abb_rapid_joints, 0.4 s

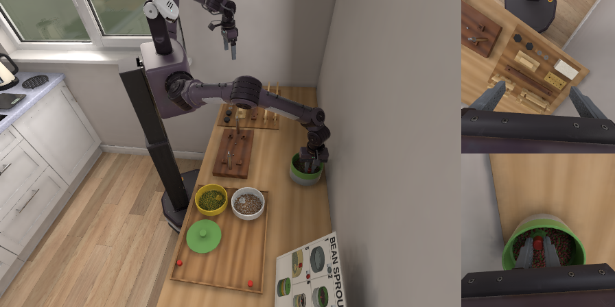R joints -58 132 14 69 -46 37 46, 516 -536 80, 0 0 -100, -91 42 0, 17. L joints 156 28 -118 113 -76 54 167, 384 108 373, 0 0 -100, 0 100 0, 110. Torso joints 763. Base. Camera 10 -1100 956, 18 66 -73, 94 -33 -7
T_ROB_R: MoveAbsJ [-57.8,132.1,13.6,68.7,-46.3,36.7,45.8], vmax, fine, tool0;
T_ROB_R: g_MoveTo 17.0;
T_ROB_L: MoveAbsJ [155.7,27.9,-117.7,112.5,-76.4,54.5,166.8], vmax, fine, tool0;
T_ROB_L: g_MoveTo 110.0;
Set_torso [763.0];
Set_base [0.0,0.0,0.0];

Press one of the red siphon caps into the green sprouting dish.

T_ROB_R: MoveAbsJ [-58.9,132.0,14.0,68.5,-45.6,36.3,46.2], vmax, fine, tool0;
T_ROB_R: g_MoveTo 0.3;
Set_base [0.1,0.1,0.0];
